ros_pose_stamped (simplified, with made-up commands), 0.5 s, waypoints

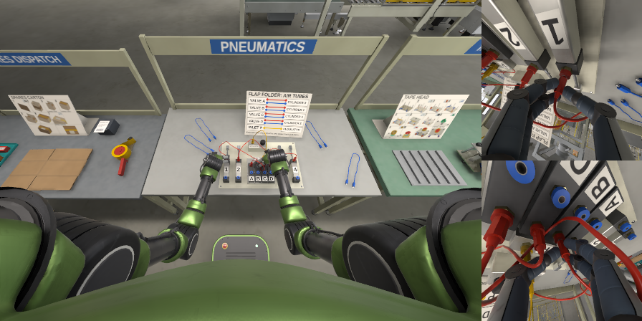R 576 -108 85, 19 48 -85, -69 69 24, 1, tips 0 -9 143, 12 12 148, -12 7 145. L 612 96 86, 54 -45 -71, 36 89 -28, 2, tips 0 9 144, 12 -13 147, -12 -8 146. Base. Head 0 60. Camera 95 0 938, 50 0 -86, 0 -100 0
right_pose: {position: {x: 0.5764, y: -0.1084, z: 0.0852}, orientation: {x: -0.341, y: 0.900, z: 0.200, w: 0.181}}
right_gripper: {position: 0.0014}
right_thumb: {thumb_x: 0.0000, thumb_y: -0.0093, thumb_z: 0.1428}
right_index: {index_x: 0.0115, index_y: 0.0117, index_z: 0.1477}
right_middle: {middle_x: -0.0115, middle_y: 0.0067, middle_z: 0.1454}
left_pose: {position: {x: 0.6118, y: 0.0962, z: 0.0864}, orientation: {x: 0.127, y: 0.916, z: -0.199, w: 0.324}}
left_gripper: {position: 0.0021}
left_thumb: {thumb_x: 0.0000, thumb_y: 0.0089, thumb_z: 0.1442}
left_index: {index_x: 0.0115, index_y: -0.0126, index_z: 0.1471}
left_middle: {middle_x: -0.0115, middle_y: -0.0079, middle_z: 0.1460}
base: {forward: 0.0000, left: 0.0000, turn_left: 0.000}
head: {pan: 0.002, tilt: 1.046}

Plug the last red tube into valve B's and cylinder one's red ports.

right_pose: {position: {x: 0.5765, y: -0.1076, z: 0.0711}, orientation: {x: -0.341, y: 0.901, z: 0.200, w: 0.178}}
right_gripper: {position: 0.0000}
right_thumb: {thumb_x: 0.0000, thumb_y: 0.0035, thumb_z: 0.1372}
right_index: {index_x: 0.0115, index_y: -0.0065, index_z: 0.1402}
right_middle: {middle_x: -0.0115, middle_y: -0.0026, middle_z: 0.1417}
left_pose: {position: {x: 0.6117, y: 0.0971, z: 0.0723}, orientation: {x: 0.127, y: 0.918, z: -0.197, w: 0.319}}
left_gripper: {position: 0.0000}
left_thumb: {thumb_x: 0.0000, thumb_y: -0.0054, thumb_z: 0.1374}
left_index: {index_x: 0.0115, index_y: 0.0027, index_z: 0.1403}
left_middle: {middle_x: -0.0115, middle_y: 0.0033, middle_z: 0.1409}
base: {forward: 0.0001, left: 0.0000, turn_left: 0.000}
